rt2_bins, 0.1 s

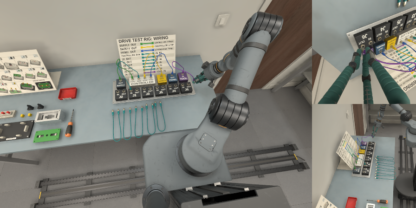R 550 -196 135, 31 32 -90, -46 87 15, 17. Base. Head -8 62. Camera 3 160 906, 46 -7 -88, -14 -99 0

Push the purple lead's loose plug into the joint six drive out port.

0 136 131 120 141 121 129 255 128 128 128 128 128
